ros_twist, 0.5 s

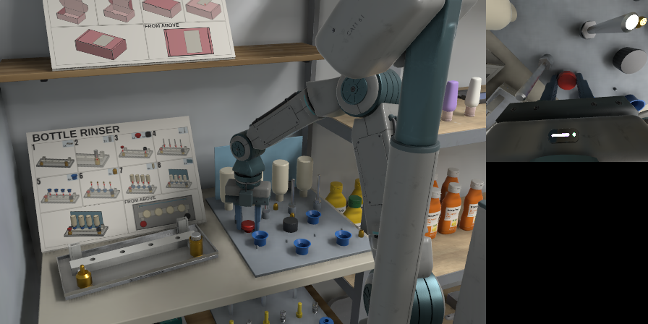R 518 116 26, 0 0 -100, -51 -86 0, 36. Base. Camera -457 497 633, 87 -33 -38, -35 -94 0

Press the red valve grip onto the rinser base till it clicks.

twist: {linear: {x: -0.007, y: 0.045, z: 0.059}, angular: {x: 0.00, y: 0.00, z: 0.00}}
gripper: {position: 0.000}
cmd_vel: {linear: {x: 0.000, y: 0.000}, angular: {z: 0.000}}
